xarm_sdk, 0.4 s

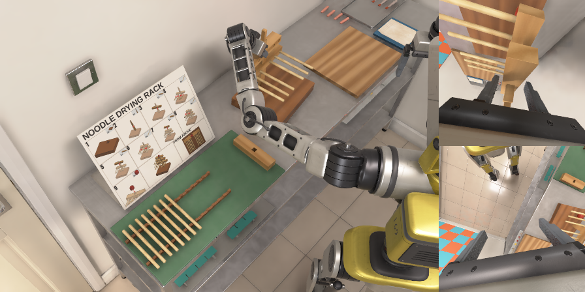R 340 29 445, 0 0 -100, 0 100 0, 110. L 602 487 230, 58 -28 -77, 44 90 0, 54. Base. Camera -570 426 1253, 58 10 -81, 17 -99 0
right.set_servo_cartesian([340.4, 28.6, 444.7, 180.0, 0.0, -180.0])
right.set_gripper_position(850)
left.set_servo_cartesian([602.1, 487.0, 229.9, 179.7, 40.0, 153.6])
left.set_gripper_position(415)
base.move(0.0, 0.0, 0.0)

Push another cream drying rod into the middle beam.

right.set_servo_cartesian([340.1, 28.8, 444.9, 180.0, 0.0, -180.0])
left.set_servo_cartesian([522.2, 526.7, 245.0, 180.2, 39.7, 164.2])
